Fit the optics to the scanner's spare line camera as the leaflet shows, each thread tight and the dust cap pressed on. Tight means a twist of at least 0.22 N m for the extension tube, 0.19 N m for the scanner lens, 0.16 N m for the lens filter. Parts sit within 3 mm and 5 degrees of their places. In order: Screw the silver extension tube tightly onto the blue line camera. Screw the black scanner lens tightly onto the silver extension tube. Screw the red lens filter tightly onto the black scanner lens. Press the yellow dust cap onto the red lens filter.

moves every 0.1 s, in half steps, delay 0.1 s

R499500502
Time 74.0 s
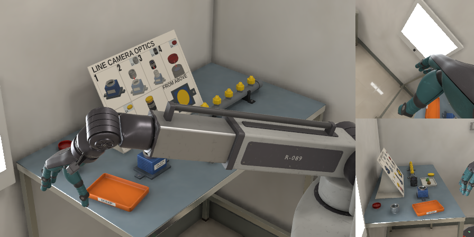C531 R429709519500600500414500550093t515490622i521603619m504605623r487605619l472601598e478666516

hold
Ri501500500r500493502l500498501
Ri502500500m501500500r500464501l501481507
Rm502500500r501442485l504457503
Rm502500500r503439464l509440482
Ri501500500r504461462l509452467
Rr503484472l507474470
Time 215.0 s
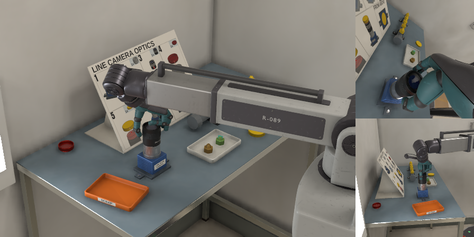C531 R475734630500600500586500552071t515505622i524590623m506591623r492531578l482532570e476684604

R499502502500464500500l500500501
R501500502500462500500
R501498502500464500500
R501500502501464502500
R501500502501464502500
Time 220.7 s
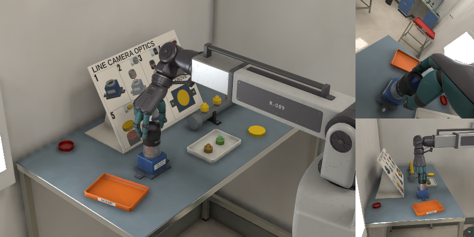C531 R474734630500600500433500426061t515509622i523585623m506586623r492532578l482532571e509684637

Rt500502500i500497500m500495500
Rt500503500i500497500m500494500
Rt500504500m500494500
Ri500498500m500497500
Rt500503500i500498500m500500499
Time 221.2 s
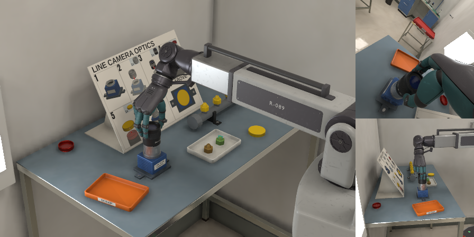C531 R474734630500600500433500426053t515513622i523581623m506579624r492532578l482532571e509684637

Rt500498499
Ri500498500
Rt500498500
Ri500498500
Rt500499500i500498500
Rt500504500i500501500m500498500l501500500
Rt500511499i500498500m500495500r500499497l501500497
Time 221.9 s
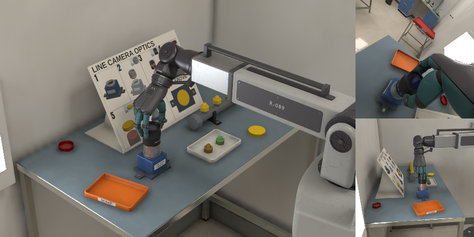C531 R474734630500600500433500426053t515511622i524579623m506580623r492532578l482532571e509684637

Rt501517497i499494499m500491498r500499496l502499496
Rt501517497i499492500m500491498r500499496
Rt501518496i499491499m500488497r500499496l502499496
Rr500499496l501499496
Rr500499496l501499496
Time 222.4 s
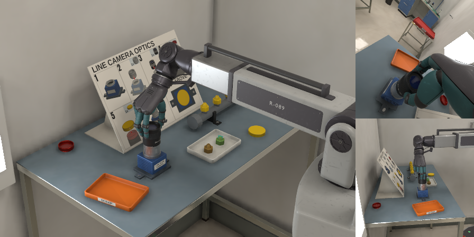C531 R475734630500600500433500426048t515515622i523578623m506579623r492530574l483531565e509684637

Rr500499496l501499496
Rr500499496l501500496
Rr500499496
R500500500500506500500r500499496
R500500500500512500500r500499496l500501498
R500500500500518500500
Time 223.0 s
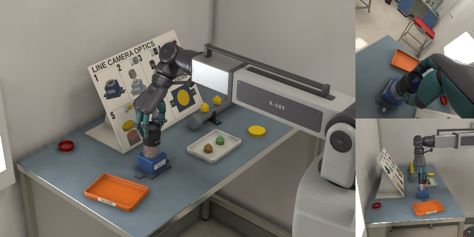C531 R475734630500600500431500427048t515515622i523578623m506579623r492529568l484530559e509684636

R499500502500522500500
R499500502500528500500r499500497l500500499
R501500502500532500500
R500500500500534500500
R500500500500536500500
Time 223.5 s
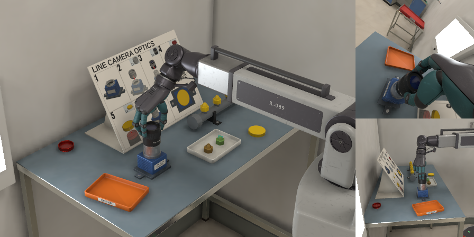C531 R474734630500600500418500443048t515515622i523578623m507579623r492528565l483531557e514684632

R501500502501536502500
R501500502501534502500
R501500502500534500500
R501500502500536500500
R501500502500536500500
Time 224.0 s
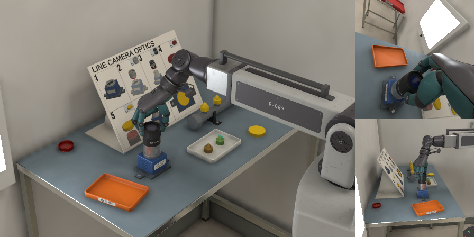C531 R474735630500600500403500476048t515516622i523578623m507579623r492528564l483531556e519684624

R501500502500536500500
R501500502500536500500
R499500502500534500500
R499500502502534499500
R501498502502536499500
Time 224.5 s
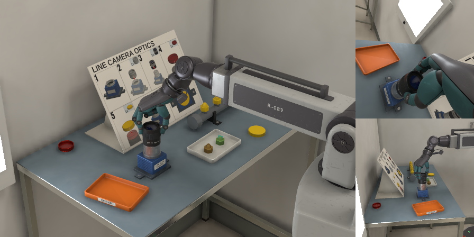C531 R474735630500600499401500511048t515516622i524578623m507579623r492528564l483531556e522684616

R501498502500536500500
R501500502500534500500
R501500502500534500500
R501500502500536500500
R501500502502536499500
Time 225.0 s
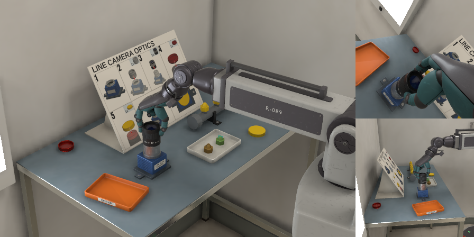C531 R474735630500600499410500543048t516516622i524578623m507579623r492528564l483531556e522684608

R501498502502536499500
R501498502500534500500
R501500502500534500500
R501500502500536500500
R499500502500536500500
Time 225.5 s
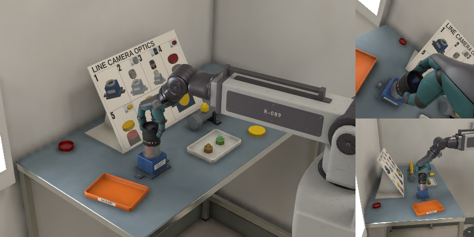C531 R474735630500600500430500571048t516516622i524578623m507579623r492528564l483531556e518684601

R501500502500536500500
R501498502500534500500
R501498502500534500500
R501498502500536500500
R501498502500536500500
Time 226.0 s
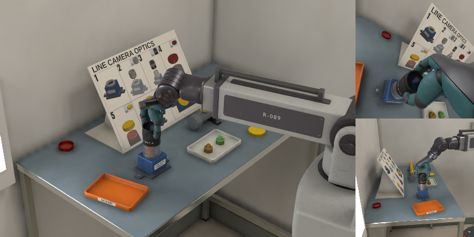C531 R474734630499600500458500591048t516516622i524578623m507579623r492528564l483531556e512684596

R502498501499534498500
R502498501499534498500
R500498500500536500500
R500498500500536500500
R501498502499534498500
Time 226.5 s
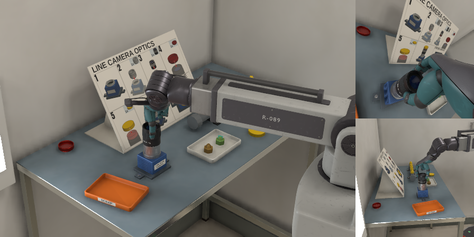C531 R474734630499600500491500600048t516516622i524578623m507579623r492528564l483531556e504684594

R500500500499534498500
R500500500500536500500
R502498501500536500500
R502498501500534500500
R502498499499534498500
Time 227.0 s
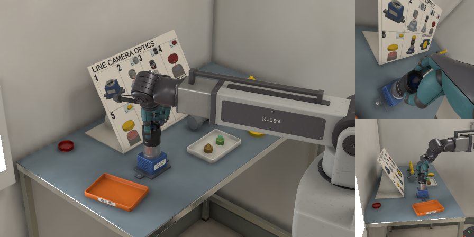C531 R474735630499600500525500597048t516516622i524578623m507579623r492528564l483531556e495684594

R502498499499536498500
R500498500500536500500
R500498500500534500500
R502498501499534498500
R502498501499534498500
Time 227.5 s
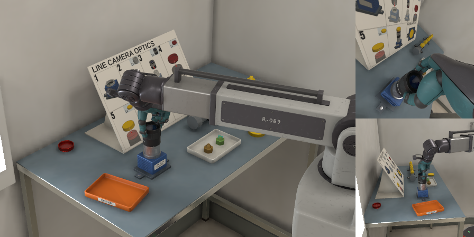C531 R474735630499600501556500583048t517516622i524579623m507579623r492528564l483531556e486684596

R500498500498536501500t498517497i500491500r500501499
R502498499498536501500
R502498499500534500500
R500498500499534498500
R502500499499530498500
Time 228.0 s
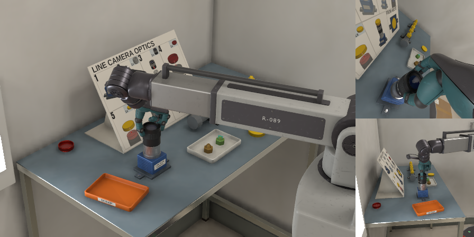C531 R475734630500600501580500559048t516515622i525578623m507578623r492529564l483531556e478684602

R502498499500522500500
R502498499498518501500
R502498499498514501500
R500498500500508500500t500519496i498493499
hold
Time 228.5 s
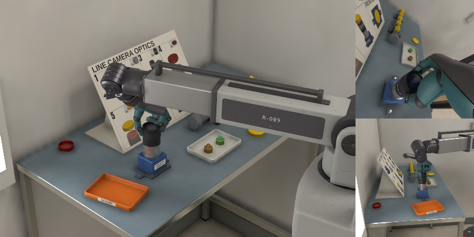C531 R475734631500600500591500541048t516515622i525577623m507578623r492529564l483531556e474684606

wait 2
R502498499t500514498i499494500m499492499
Rt500505500i500498500m500497500
Rt500499500i500501500m500501500r500500499
Rr500500501
Rt499500500i500501500m500501500r499500500
